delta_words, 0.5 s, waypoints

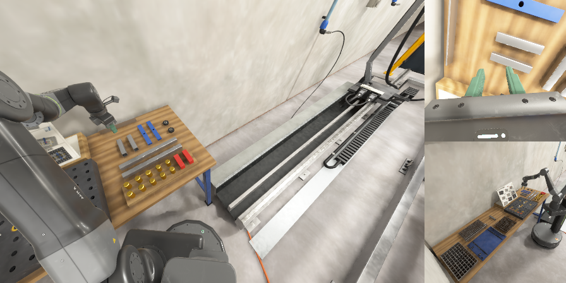R -525 537 511, -15 98 11, 83 19 -52, 38. Base. Head -86 52. Camera 663, 0 79 62, 100 0 0

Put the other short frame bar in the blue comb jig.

R left 67 down 32 away 113 tipaway 6 cw 24 tipleft 7 close 5 B500500500
